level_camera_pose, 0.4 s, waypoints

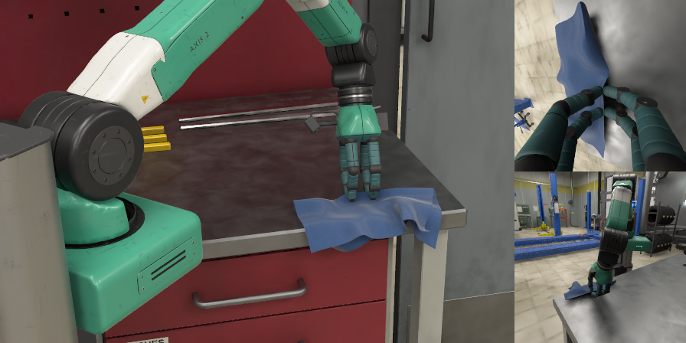R 157 634 1322, 4 91 -41, -9 41 91, 0, tips 19 -3 146, 18 12 145, -18 13 145, -18 -2 145. Camera 1533, -1 41 91, 100 3 0
R539659580504591459491541591000t500500500i500500500m500500500r500500500

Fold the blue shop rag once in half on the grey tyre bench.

R541659587492591460518541589000t500523486i500468481m500468481r500530479
